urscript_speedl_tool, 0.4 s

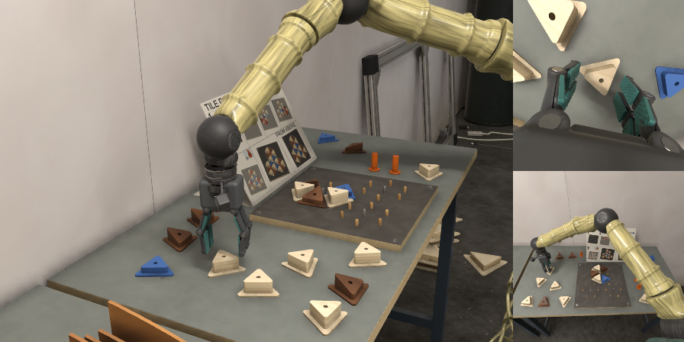R -79 563 1076, 1 100 0, -98 1 21, 66. Base. Camera 625, -1 35 94, 100 3 0

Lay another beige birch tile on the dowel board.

speedl(in_tool([0.002, 0.002, 0.004, 0.00, 0.00, 0.00]), a=5)
rq_move(106)
set_base([0.000, 0.000, 0.000])
